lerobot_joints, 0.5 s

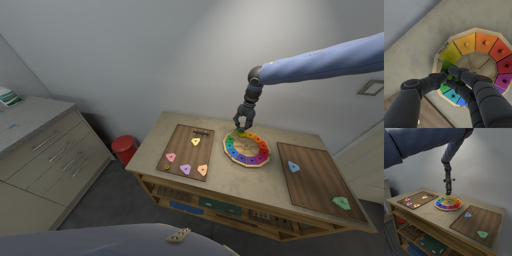R joints 111 17 -127 94 -58 18 -72, 816 -61 108, 0 0 -100, -54 -84 0, 0, tips 0 -13 176, 15 10 178, -15 6 177. Torso joints 709. Base. Camera 135 25 707, 66 25 -70, 35 -94 0
{"j1.pos": 111.0, "j2.pos": 17.2, "j3.pos": -127.4, "j4.pos": 93.8, "j5.pos": -57.9, "j6.pos": 17.8, "j7.pos": -71.9, "grip.pos": 0, "thumb_x.pos": 0.0, "thumb_y.pos": -13.4, "thumb_z.pos": 175.8, "index_x.pos": 15.2, "index_y.pos": 10.0, "index_z.pos": 177.8, "middle_x.pos": -15.2, "middle_y.pos": 6.5, "middle_z.pos": 177.3, "t1.pos": 708.8, "forward.pos": 0.0, "left.pos": 0.0, "turn_left.pos": 0.0}

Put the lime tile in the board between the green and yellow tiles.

{"j1.pos": 107.1, "j2.pos": 16.0, "j3.pos": -125.6, "j4.pos": 91.8, "j5.pos": -58.6, "j6.pos": 15.2, "j7.pos": -80.4, "grip.pos": 0, "thumb_x.pos": 0.0, "thumb_y.pos": -10.4, "thumb_z.pos": 174.7, "index_x.pos": 15.2, "index_y.pos": 7.6, "index_z.pos": 177.1, "middle_x.pos": -15.2, "middle_y.pos": 4.4, "middle_z.pos": 176.5, "t1.pos": 708.2, "forward.pos": 0.0, "left.pos": 0.0, "turn_left.pos": 0.0}
